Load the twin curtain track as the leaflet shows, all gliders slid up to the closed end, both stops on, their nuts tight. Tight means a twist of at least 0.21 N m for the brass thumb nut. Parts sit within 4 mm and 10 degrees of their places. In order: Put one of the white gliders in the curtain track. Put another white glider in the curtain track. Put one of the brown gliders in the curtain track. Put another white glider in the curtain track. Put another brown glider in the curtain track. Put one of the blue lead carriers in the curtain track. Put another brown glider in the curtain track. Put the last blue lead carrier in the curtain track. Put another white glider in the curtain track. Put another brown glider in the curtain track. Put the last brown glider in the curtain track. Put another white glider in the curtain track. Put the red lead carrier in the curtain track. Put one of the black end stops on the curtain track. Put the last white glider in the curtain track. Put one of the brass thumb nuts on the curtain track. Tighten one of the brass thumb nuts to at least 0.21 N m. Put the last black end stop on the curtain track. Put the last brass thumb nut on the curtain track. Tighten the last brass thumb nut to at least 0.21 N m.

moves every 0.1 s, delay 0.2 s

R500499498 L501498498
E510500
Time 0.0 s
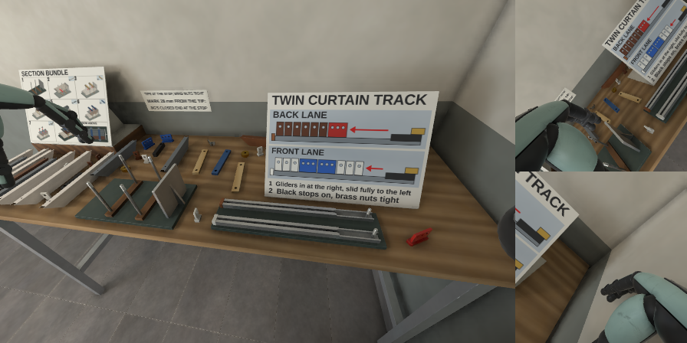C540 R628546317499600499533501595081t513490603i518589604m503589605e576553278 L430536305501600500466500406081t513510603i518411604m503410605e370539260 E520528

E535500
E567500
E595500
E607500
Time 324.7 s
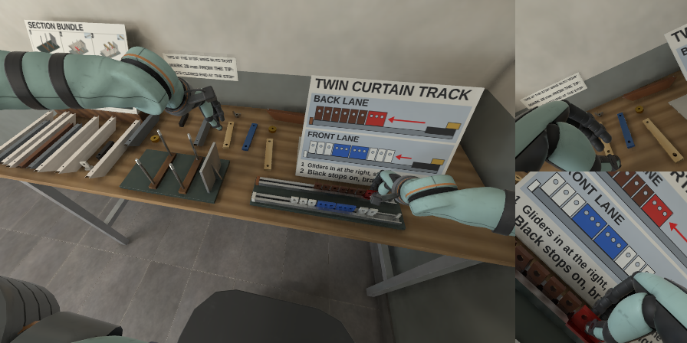C552 R580625327496599510522491597000t513532604i518545605m503546605e627554253 L477578348535593505502505400016t513475604i517447605m503447605e392527297 E512546

R494499501
R494498500
R494499500
R494499500e496499506
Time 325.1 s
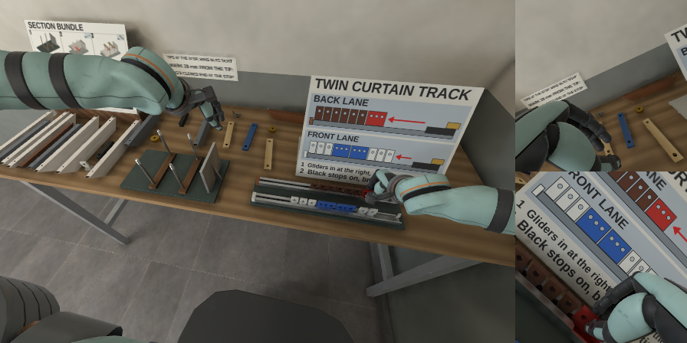C552 R578625327496599510522491597000t513532604i518545605m504546605e626555255 L477578348535593505502505400016t513475604i517447605m503447605e392528297 E512546

R494499500
R494499500
R495499499
R494498500
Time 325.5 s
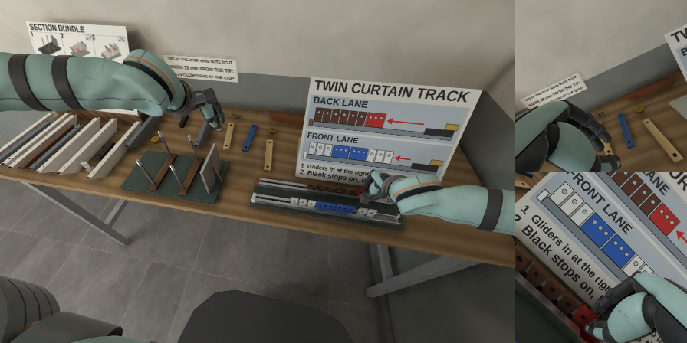C552 R575626328497599510522491597000t513532604i518545605m504546605e625556257 L477579349535593505502505400016t513475604i517447605m503447605e392528297 E512546

R494499500
R494499500
R494498500
R494498500
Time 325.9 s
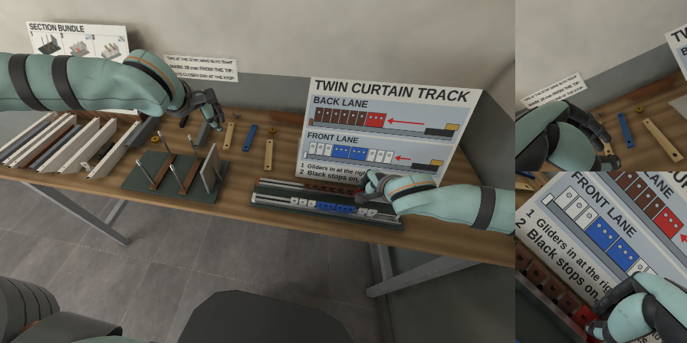C552 R573626329497599510522491597000t513532604i518545605m504546605e624556258 L477579349535593505502505400016t513475604i517447605m503447605e392528297 E512546

R494499500
R495499501
R495498501
R494498500
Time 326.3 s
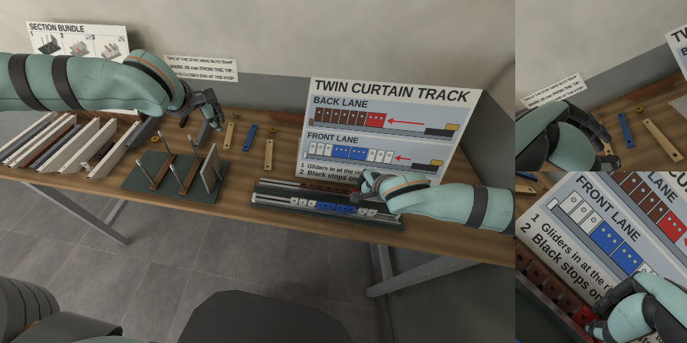C552 R570626329496599510522491597000t513532604i518545605m504546605e623557260 L477579349535593505502505400016t513475604i517447605m503447605e392528297 E512546

R494499500
R494499500t502506498m500498499
R494498500
R494498500
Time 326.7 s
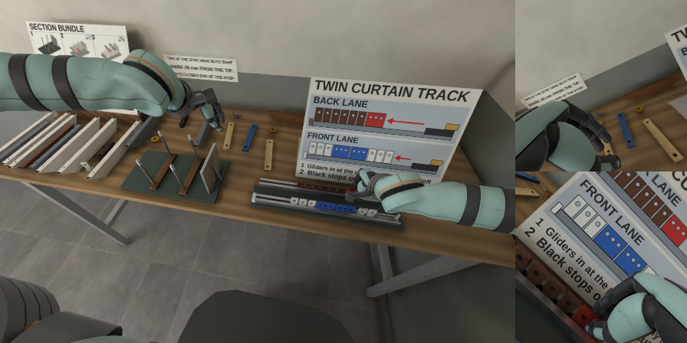C552 R568626330496599510522491597000t513532604i518545605m504546605e622558262 L477579349535593505502505400016t513475604i517447605m503447605e392528297 E512546

R495499500
R495499500
R494499500
R494499501
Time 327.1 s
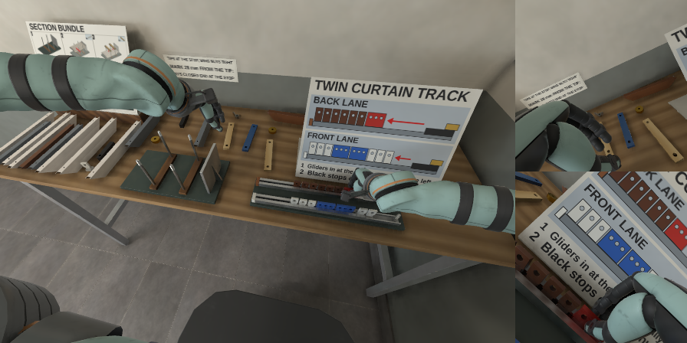C552 R565626330496599510522491597000t513532604i518545605m504546605e620559264 L477579349535593505502505400016t513475604i517447605m503447605e392528297 E512546

R494499500
R494498500
R495498500
R495499500
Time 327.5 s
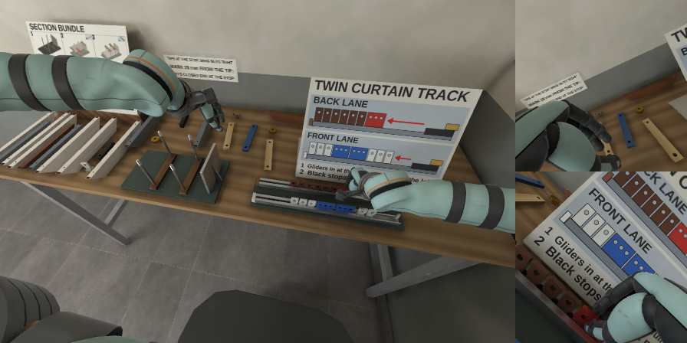C552 R563626331496599510522491597000t513532604i518545605m504546605e619560265 L477579349535593505502505400016t513475604i517447605m503447605e392528297 E512546

R494499500
R494498500
R494498500
R495499500
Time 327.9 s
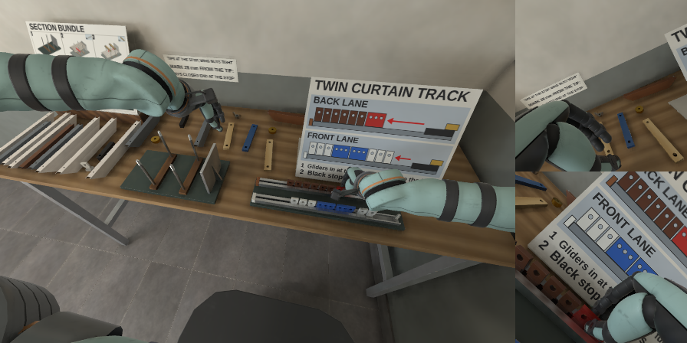C552 R560625331496599510522491597000t513532604i518545605m504546605e618561267 L477579349535593505502505400016t513475604i517447605m503447605e392528297 E512546

R495499500
R494499500
R494499500e495499506
R494499500
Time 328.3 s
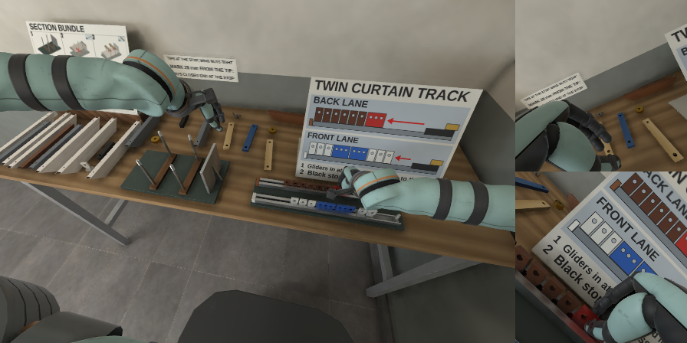C552 R558625332497599510522491597000t513532604i518545605m504546605e616562269 L477579349535593505502505400016t513475604i517447605m503447605e392528297 E512546

R494498500
R494498500
R495499500
R495499500
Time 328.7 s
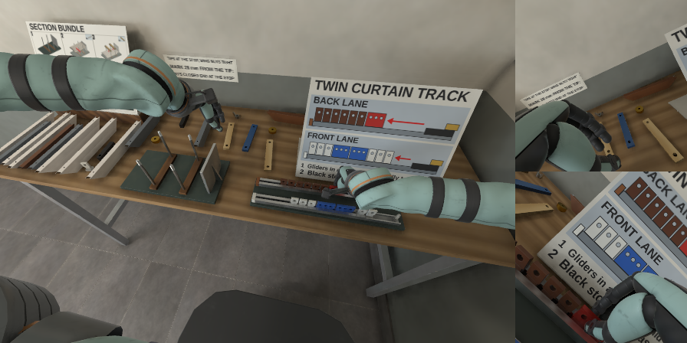C552 R555625332496599510522491597000t513532604i518545605m504546605e614562271 L477579349535593505502505400016t513475604i517447605m503447605e392528297 E512546

R494498500
R494498500
R495498500
R495499500
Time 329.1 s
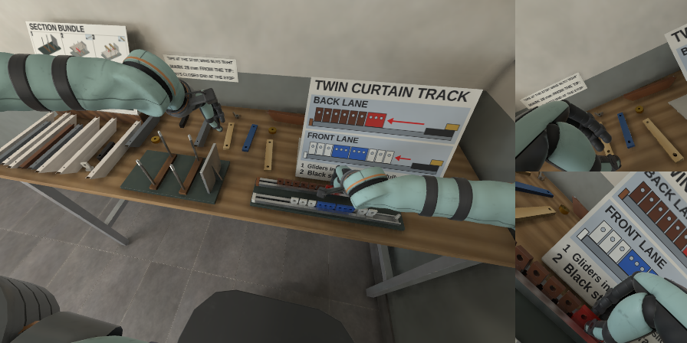C552 R553625332496599510522491597000t513532604i518545605m504546605e613562272 L477579349535593505502505400016t513475604i517447605m503447605e392528297 E512546

R494499500
R494498500 L500499498
R495498500
R495499500
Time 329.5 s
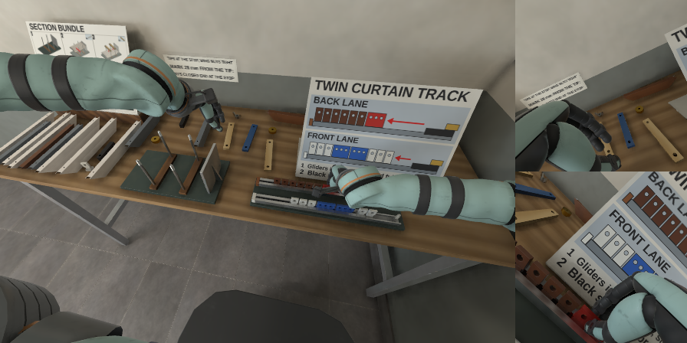C552 R550625333496599510522491597000t513532604i518545605m504546605e611563274 L477579349535593505502505400016t513475604i517447605m503447605e392528297 E512546

R494499500t501506498m500499500
R494499500
R495498500
R495498501
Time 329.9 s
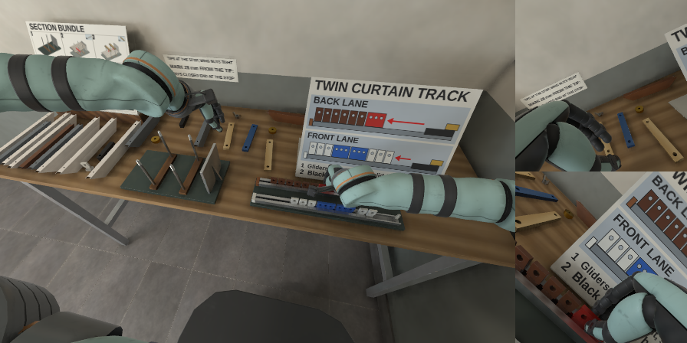C552 R548626334496599510522491597001t513532604i518545605m504546605e609564275 L477579349535593505502505400016t513475604i517447605m503447605e392528297 E512546

R495499501
R495499500
R494498499
R494499499
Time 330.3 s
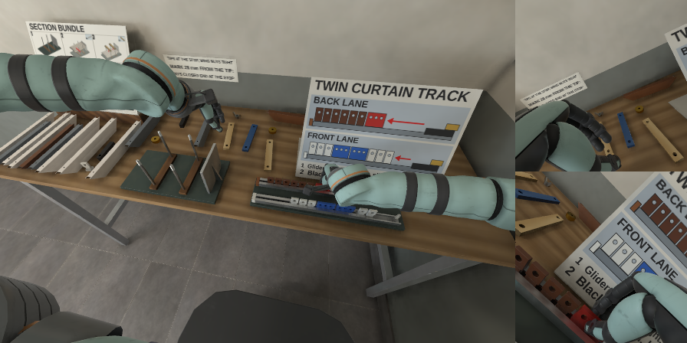C552 R546625334497599510522491597001t513532604i518545605m504546605e608565277 L477579349535593505502505400016t513475604i517447605m503447605e392528297 E512546

R494499500
R495498500
R495498500
R495499500
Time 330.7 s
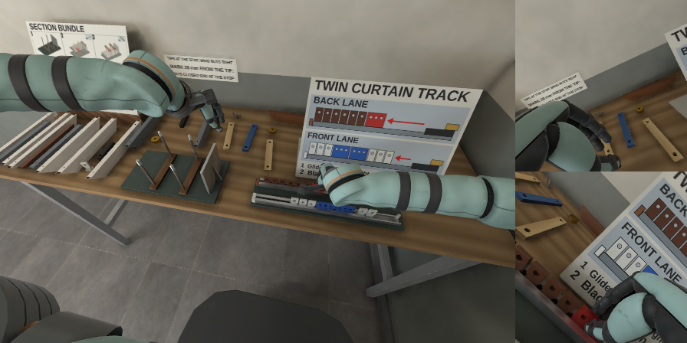C552 R543625334496599510522491597001t513532604i518545605m504546605e606565278 L477579348535593505502505400016t513475604i517447605m503447605e392528297 E512546

R495499500
R494498500e494498505
R494498500
R495499500
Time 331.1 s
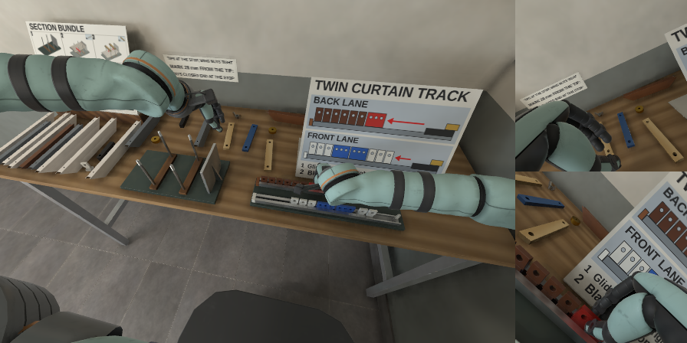C552 R541626335496599510522491597001t513532604i518545605m504546605e604566279 L477579348535593505502505400016t513475604i517447605m503447605e392528297 E512546

hold
Rt502508498m500497499
Ri499494498
Rt503509497
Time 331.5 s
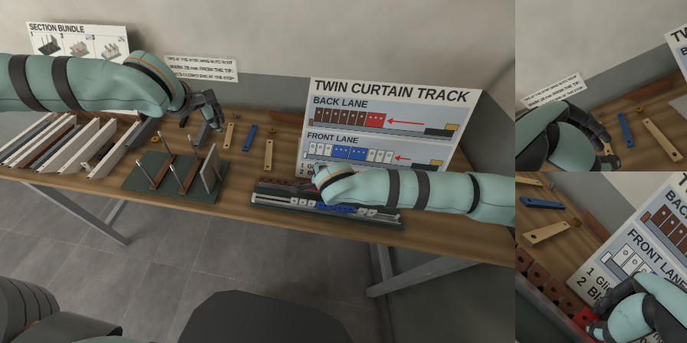C552 R539625335497599510522491597000t512533604i518545605m504546605e603565281 L477579349535593505502505400016t513475604i517447605m503447605e392528297 E512546

R500499499
hold
Rm500497498
hold
Rt502506498i500495498m500498499
Rt501502500i500499500m500499500
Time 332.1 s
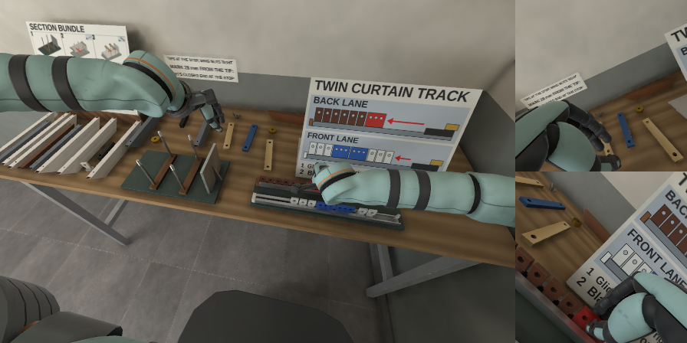C552 R540625335497599510522491597000t512533604i517545606m504546605e603565280 L477579349535593505502505400016t513475604i517447605m503447605e392528297 E512546

Rt500499500i500501500m500501500
Rt500499500i500502500m500502500
Rt500498500i500502500m500502500
Rt501498500i500503500m500503500
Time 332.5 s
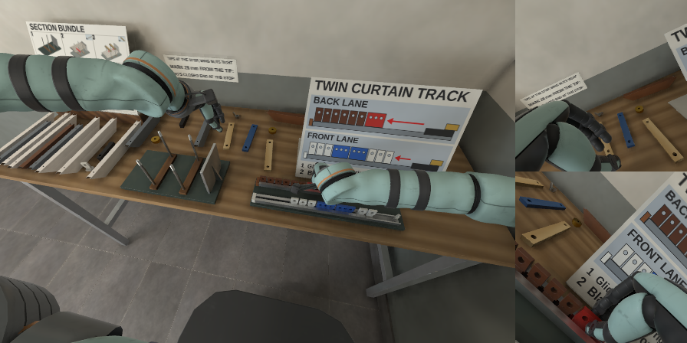C552 R540625335497599510522491597002t511532604i517546606m504547605e603565280 L477579349535593505502505400016t513475604i517447605m503447605e392528297 E512546

Rt501495500i500506500m500505500
R500498499t501495500
Rt501497500
hold
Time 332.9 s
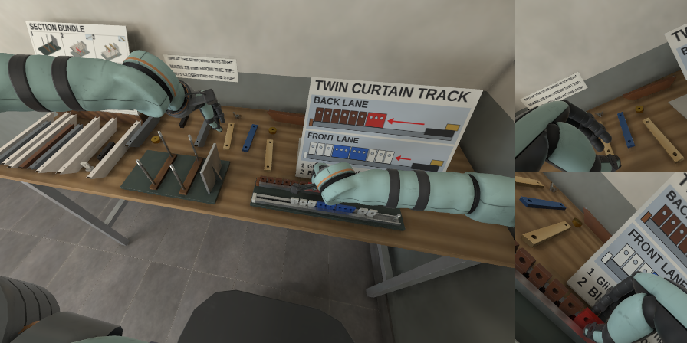C552 R540626335497599510522491597010t512528604i517550606m504551605e603565280 L477579348535593505502505400016t513475604i517447605m503447605e392528297 E512546

R500498499
R500494499
R500489499
R500485499
R500481499500499500500
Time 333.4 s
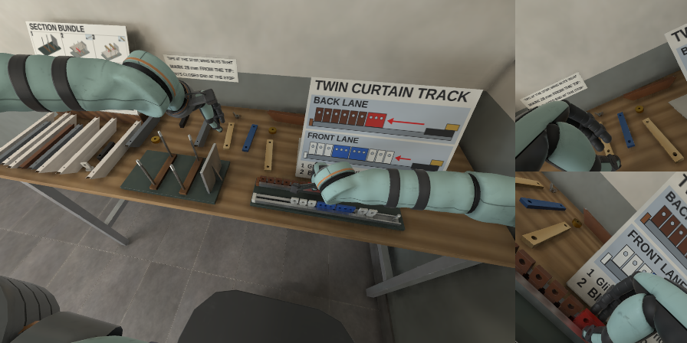C552 R539624335496599510522491597014t513526604i517553606m504553605e603564280 L477579348535593505502505400016t513475604i517447605m503447605e392528297 E512546

R501477500500495499500
R502474501501491498500
R502473501501487498500
R502473501500484498500t500497500i500503500m500503500
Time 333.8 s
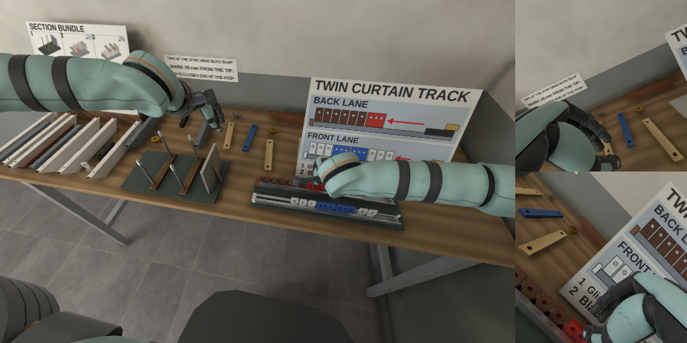C552 R540617336497599510519491598014t513526604i517553606m504553605e604560280 L477579348535593505502505400016t513475604i517447605m503447605e392528297 E512546

R503472502500483498500t500492500i500508500m500508500
R503472502501483498500e511478492
R503474502501483498500
R503479503500483497500
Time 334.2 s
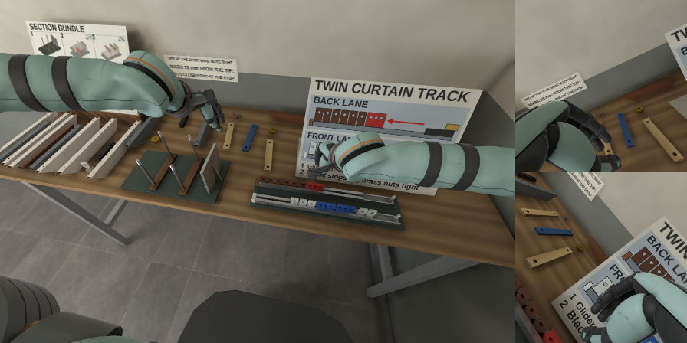C552 R541604337498599510493490599023t513522604i517558606m504558605e610550277 L477579348535593505502505400016t513475604i517447605m503447605e392528297 E512546

R504484504500483497500
R504489503501483498500
R504492503501483498500
R504492503500483497500
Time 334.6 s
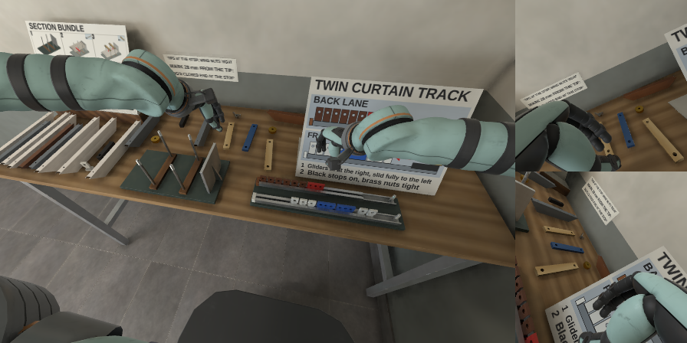C552 R542596338500599510467490594030t513519604i517561606m504561605e614544273 L477579348535593505502505400016t513475604i517447605m503447605e392528297 E512546

R504491504500483497500
R503491504501483498500
R504491504501483498500
R504491503501484497500
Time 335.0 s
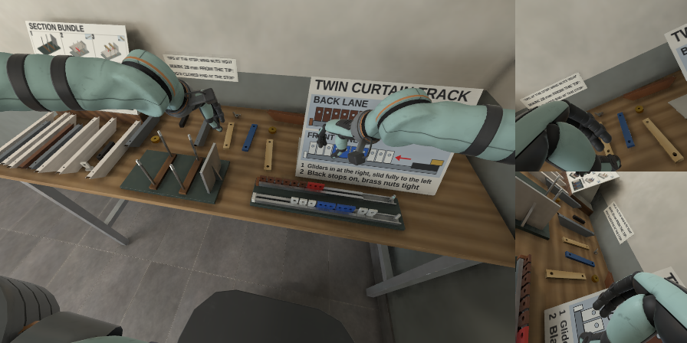C552 R544593340501599511443491582030t513518604i517561606m504561605e615542272 L477579348535593505502505400016t513475604i517447605m503447605e392528297 E512546

R504491503501484497500
R504491504501483497500
R503492504501483497500
R503492504500483498500
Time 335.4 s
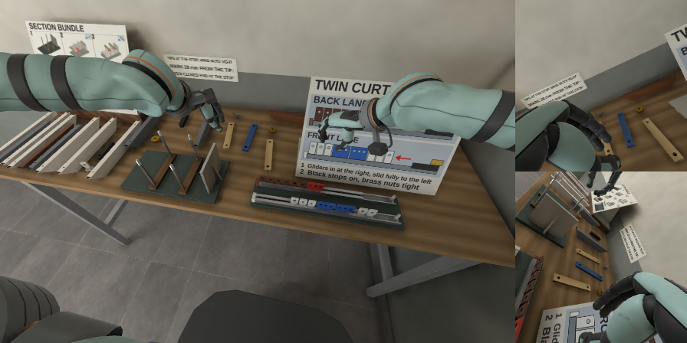C552 R546589343502599513425493565030t513518604i517561606m504561605e615541272 L477579348535593505502505400016t513475604i517447605m503447605e392528297 E512546

R504492503500483497500
R503491503501483497500
R503491504501483498500
R504491504501483497500
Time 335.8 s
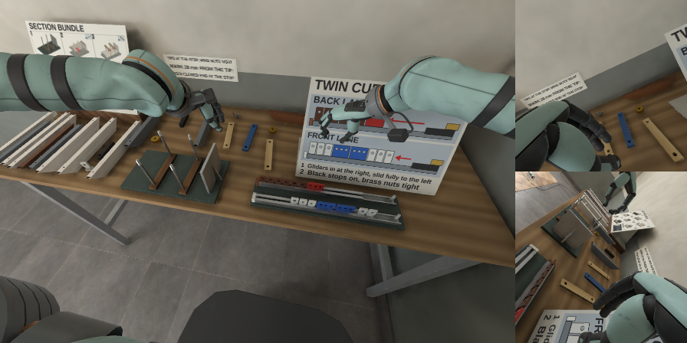C552 R547587345502599513411496546030t513518604i517561606m504561605e614543273 L477579348535593505502505400016t513475604i517447605m503447605e392528297 E512546

R504491504501483497500
R503491503501484498500
R503493502501487498500
R502495501500491498500
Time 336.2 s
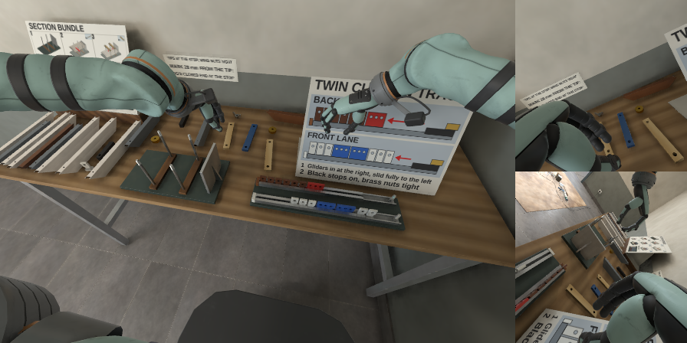C552 R549583347502599515402499521030t513518604i517561606m504561605e610544276 L477579348535593505502505400016t513475604i517447605m503447605e392528297 E512546

R501496500500495499500
hold
hold
hold
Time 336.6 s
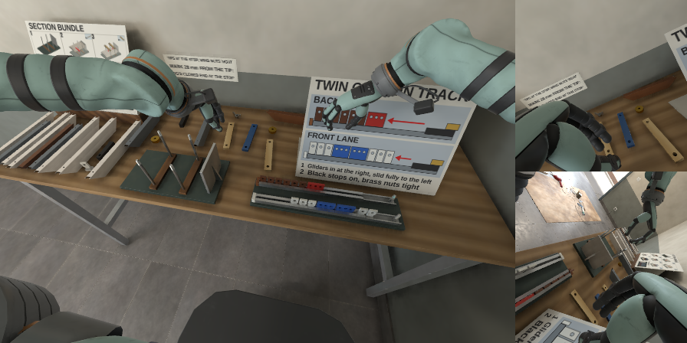C552 R550581348502599516400501507030t513518604i517561606m504561605e608545279 L477579348535593505502505400016t513475604i517447605m503447605e392528297 E512546

hold
hold
R501499499
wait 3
B500502500
B502507500
B504515500
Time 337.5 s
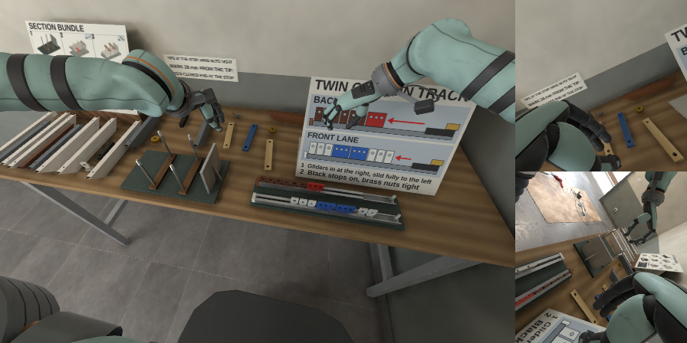C552 R550582348502599516400501507030t513518604i517561606m504561605e607545279 L477579348535593505502505400016t513475604i517447605m503447605e391528297 E512546

L497499501500500500500 B505523500
R495499501 B507529500
B509536500
B510543500
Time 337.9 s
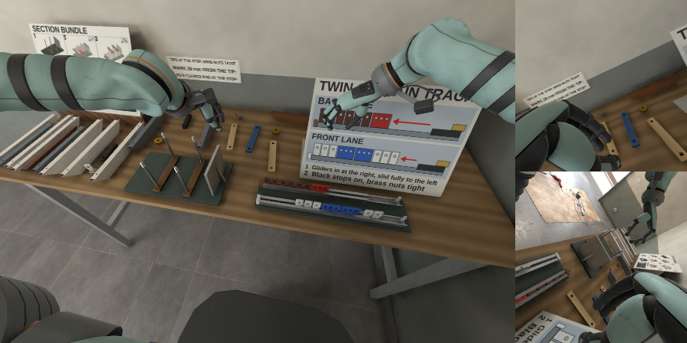C552 R549582349501599516400500507030t513518604i517561606m504561605e604545280 L476579349535594506502505400016t513475604i517447605m503447605e389528298 E512546

L499499499 B511548500
B512553500
B513558501
B514562501
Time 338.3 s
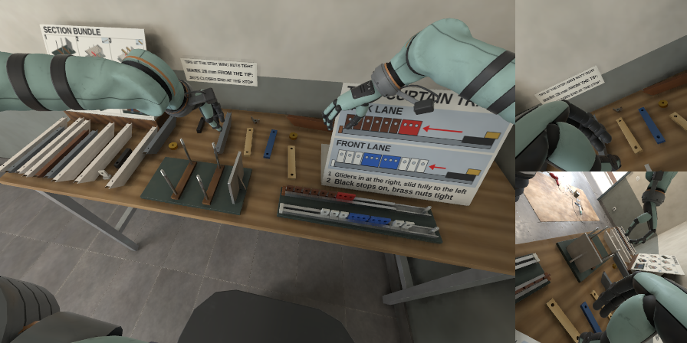C552 R550582348502599516400501507030t513518604i517561606m504561605e607545279 L477579349535594506502505400016t513475604i517447605m503447605e391528297 E512546

B515565500
B516567500
B516568500
B516569500
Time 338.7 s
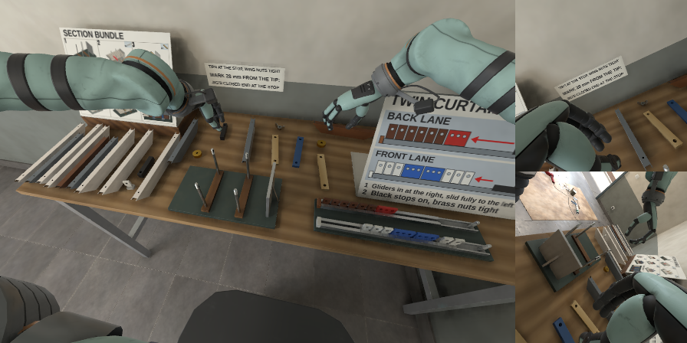C552 R550582348502599516400501507030t513518604i517561606m504561605e607545279 L477579348535593506502505400016t513475604i517447605m503447605e391528297 E512546

B516569501
B516567501
B515565500
B514563500
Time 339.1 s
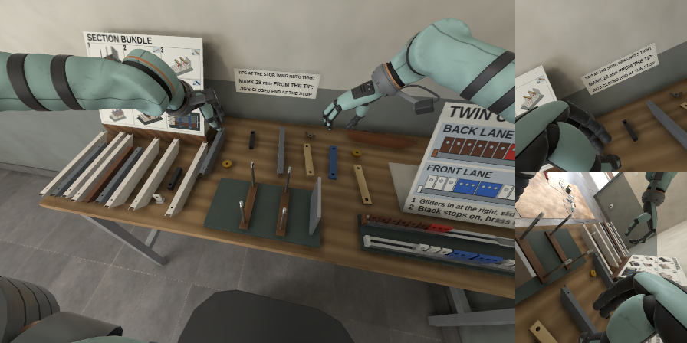C552 R550582348502599516400501507030t513518604i517561606m504561605e604545280 L477579348535593506502505400016t513475604i517447605m503447605e388528298 E512546

B514559500
B513555500
B511550501
B510544501
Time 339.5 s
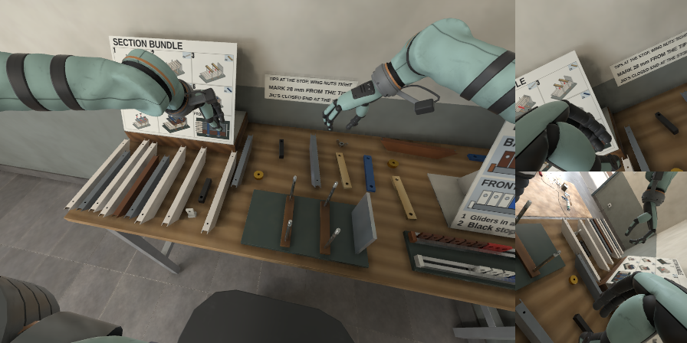C552 R550581348502599516400501507030t513518604i517561606m504561605e608545278 L477579348535593505502505400016t513475604i517447605m503447605e392528297 E512546

B509538500
B507532500
B506525500
B504517500
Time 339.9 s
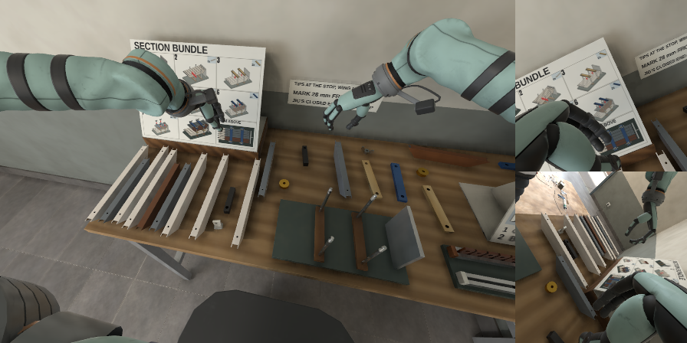C552 R550581348502599516400501507030t513518604i517561606m504561605e609545278 L477579348535593505502505400016t513475604i517447605m503447605e393528296 E512546

B502509500
hold
hold
hold
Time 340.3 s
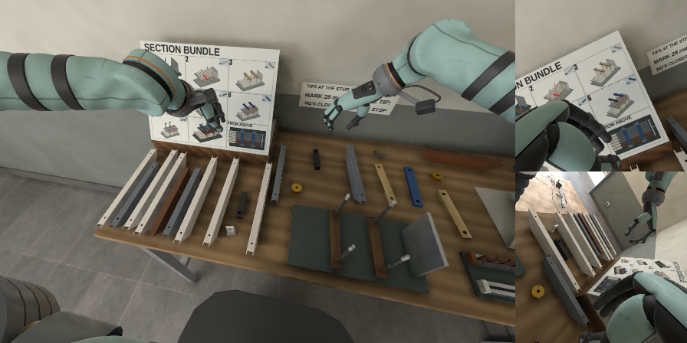C552 R551582348502599516400501507030t513518604i517561606m504561605e609545278 L478579348535593505502505400016t513475604i517447605m503447605e393528296 E512546

hold
hold
R498507504
R499516509
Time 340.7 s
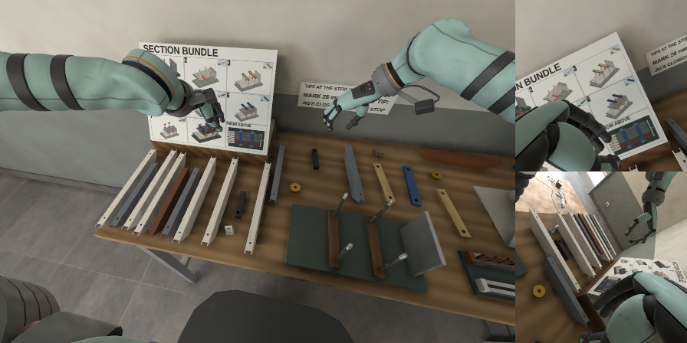C552 R550582348502599516400501507030t513518604i517561606m504561605e607545279 L477579348535593506502505400016t513475604i517447605m503447605e391528297 E512546

R500525514
R499532517
R498535519
R498535519
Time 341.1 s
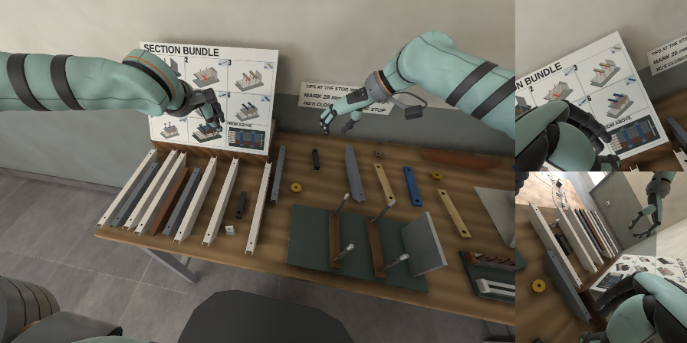C552 R550589352502599516400501507030t513518604i517561606m504561605e605549281 L477579348535593506502505400016t513475604i517447605m503447605e392528297 E512546

R499535519
R499534518501501499500
R499531514
R499529510
